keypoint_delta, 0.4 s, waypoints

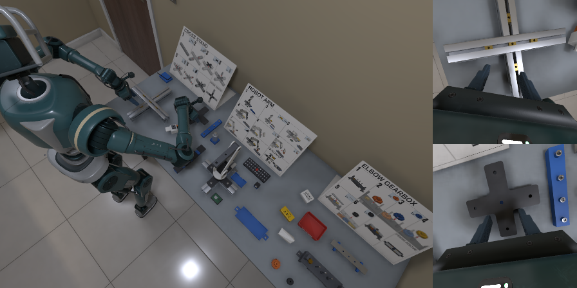R -72 1129 747, 23 95 23, 70 1 -71, 58. L -403 1078 824, 37 93 7, 38 -8 -92, 62. Base. Camera 1158, 5 89 45, 100 -5 0

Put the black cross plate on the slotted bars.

R499500500503500501501500499 L475506584481481433561492443 B500500500
